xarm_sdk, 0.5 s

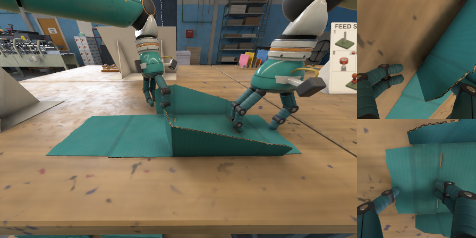R 440 -194 897, 0 1 -100, -1 100 1, 69, tips 0 -44 143, 12 43 145, -12 42 145. L 529 59 903, -21 -13 -97, -82 -52 25, 48, tips 0 33 130, 12 -32 131, -12 -31 130. Base. Head 0 32. Camera 197 0 1065, 85 0 -53, 0 -100 0
right.set_servo_cartesian([439.8, -193.9, 896.6, 179.2, 0.2, -179.4])
right.set_gripper_position(468)
right.move_thumb(0.0, -43.9, 143.5)
right.move_index(11.5, 43.0, 145.2)
right.move_middle(-11.5, 42.3, 145.1)
left.set_servo_cartesian([528.7, 58.8, 902.8, 165.6, 0.2, -57.4])
left.set_gripper_position(323)
left.move_thumb(0.0, 33.4, 129.6)
left.move_index(11.5, -32.0, 130.8)
left.move_middle(-11.5, -31.4, 130.2)
base.move(0.0, 0.0, 0.0)
head.move(-0.1, 32.1)

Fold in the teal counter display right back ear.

right.set_servo_cartesian([438.5, -194.5, 888.0, 179.8, 0.0, -179.5])
right.set_gripper_position(465)
right.move_thumb(0.0, -41.9, 144.5)
right.move_index(11.5, 44.9, 147.0)
right.move_middle(-11.5, 43.5, 145.3)
left.set_servo_cartesian([501.4, 32.3, 898.5, 167.7, -0.1, -54.5])
left.move_thumb(0.0, 33.4, 130.3)
left.move_index(11.5, -31.9, 130.5)
left.move_middle(-11.5, -31.6, 130.3)
base.move(0.0, 0.1, 0.0)
